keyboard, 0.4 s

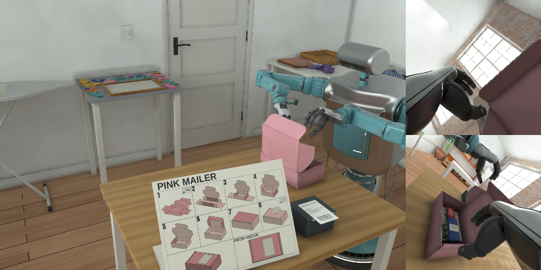R 374 661 1523, -8 95 -31, -2 -31 -95, 62, tips 15 8 125, 21 85 125, 4 86 125. L 423 548 1303, -69 56 -45, 47 83 31, 45, tips 15 -17 124, 21 -81 123, 4 -72 125. Base. Camera 801, 1 41 91, 100 -1 0

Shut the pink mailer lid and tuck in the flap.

R> a55 r22 w47 k4 l13 x1 L> d13 r1 s35 i7 e6 l11 z17 thumb 0 1 0 index 0 0 2 middle 0 -6 0
